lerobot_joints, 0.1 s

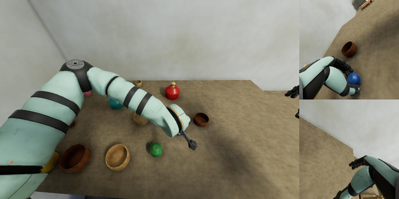R joints 120 104 -89 124 -128 94 -140, 478 -355 200, 0 1 -100, 93 -38 0, 81, tips 13 -10 103, 18 89 104, 3 89 105. L joints 109 36 -92 118 74 -77 112, 438 -58 21, 0 0 -100, -87 49 0, 32, tips 13 -16 105, 20 -61 105, 5 -61 105. Torso joints 177. Base. Head 12 32. Camera 192 17 436, 69 18 -70, 20 -98 -5
{"right_j1.pos": 120.2, "right_j2.pos": 104.0, "right_j3.pos": -89.2, "right_j4.pos": 123.9, "right_j5.pos": -128.2, "right_j6.pos": 94.4, "right_j7.pos": -139.5, "right_grip.pos": 100, "right_thumb_x.pos": 12.6, "right_thumb_y.pos": -10.3, "right_thumb_z.pos": 103.3, "right_index_x.pos": 17.8, "right_index_y.pos": 89.0, "right_index_z.pos": 104.3, "right_middle_x.pos": 3.4, "right_middle_y.pos": 89.5, "right_middle_z.pos": 105.3, "left_j1.pos": 108.9, "left_j2.pos": 35.9, "left_j3.pos": -92.4, "left_j4.pos": 118.5, "left_j5.pos": 73.7, "left_j6.pos": -76.8, "left_j7.pos": 111.7, "left_grip.pos": 40, "left_thumb_x.pos": 13.0, "left_thumb_y.pos": -16.4, "left_thumb_z.pos": 104.6, "left_index_x.pos": 20.0, "left_index_y.pos": -61.5, "left_index_z.pos": 105.5, "left_middle_x.pos": 5.3, "left_middle_y.pos": -61.2, "left_middle_z.pos": 105.0, "t1.pos": 176.5, "forward.pos": 0.0, "left.pos": 0.0, "turn_left.pos": 0.0, "pan.pos": 12.1, "tilt.pos": 32.3}

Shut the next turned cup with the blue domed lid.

{"right_j1.pos": 120.2, "right_j2.pos": 104.0, "right_j3.pos": -89.2, "right_j4.pos": 123.9, "right_j5.pos": -128.2, "right_j6.pos": 94.4, "right_j7.pos": -139.5, "right_grip.pos": 100, "right_thumb_x.pos": 12.6, "right_thumb_y.pos": -10.2, "right_thumb_z.pos": 103.3, "right_index_x.pos": 17.8, "right_index_y.pos": 89.0, "right_index_z.pos": 104.3, "right_middle_x.pos": 3.4, "right_middle_y.pos": 89.4, "right_middle_z.pos": 105.3, "left_j1.pos": 108.9, "left_j2.pos": 35.9, "left_j3.pos": -92.4, "left_j4.pos": 118.5, "left_j5.pos": 73.7, "left_j6.pos": -76.8, "left_j7.pos": 111.8, "left_grip.pos": 30, "left_thumb_x.pos": 13.0, "left_thumb_y.pos": -19.5, "left_thumb_z.pos": 104.5, "left_index_x.pos": 20.0, "left_index_y.pos": -55.5, "left_index_z.pos": 105.5, "left_middle_x.pos": 5.3, "left_middle_y.pos": -57.4, "left_middle_z.pos": 105.0, "t1.pos": 176.5, "forward.pos": 0.2, "left.pos": 0.1, "turn_left.pos": 0.0, "pan.pos": 12.1, "tilt.pos": 32.3}
